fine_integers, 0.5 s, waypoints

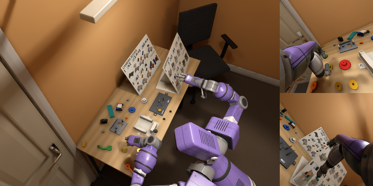R 479 -401 240, 57 -30 -77, 82 29 49, 96, tips 15 -12 123, 21 106 124, 4 106 125, -13 107 122. L 551 129 107, 26 -2 -96, -91 -35 -24, 12, tips 18 -28 106, 17 -66 108, 6 -44 74, -10 -40 66. Base. Camera 156 573 1495, 34 -47 -82, -82 -57 -2
47928,-40126,23966,15492,19035,1712,9600,1498,-1212,12304,2109,10574,12421,397,10640,12529,-1253,10680,12159,55129,12905,10681,-24519,17040,-3460,1203,1767,-2782,10632,1750,-6595,10817,649,-4373,7436,-987,-4003,6599,0,0,0

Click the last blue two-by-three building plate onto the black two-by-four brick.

47923,-40149,23979,15490,19038,1715,9600,1492,-1200,12307,2112,10562,12425,393,10631,12533,-1256,10665,12164,47245,5485,4850,-21452,21068,443,1205,1760,-2767,10634,1749,-6596,10811,568,-4358,7433,-985,-3987,6581,20,-11,0
